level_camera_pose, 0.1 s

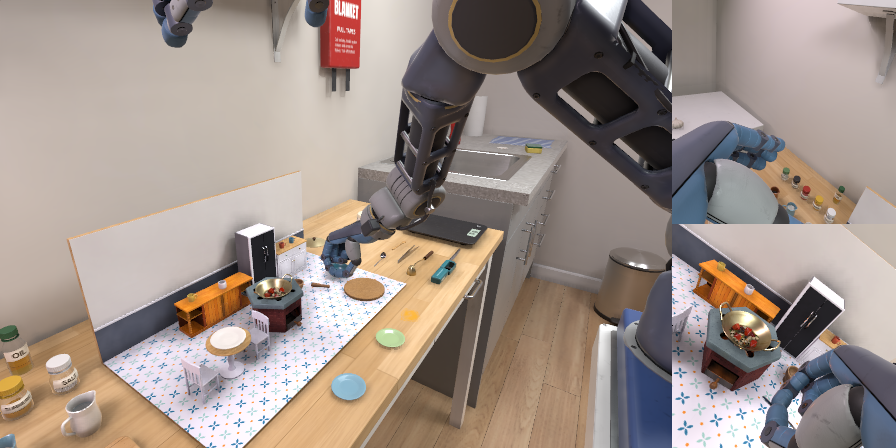R 2 337 599, -19 97 -17, -74 -3 67, 0, tips 15 34 90, 16 43 92, 6 37 55, -8 35 48. L -56 -43 277, -49 51 71, 82 0 57, 81, tips 13 10 103, 18 -89 104, 3 -89 105, -11 -90 102. Camera 1244, 0 37 93, 100 -1 0
R501584400481597483426497567000t500500500i500500500m500500500r500500500 L486489319451551571582500557081t500500500i500500500m500500500r500500500

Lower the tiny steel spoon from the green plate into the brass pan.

R491582405474594477430498571000t501503499i500497498r500499501
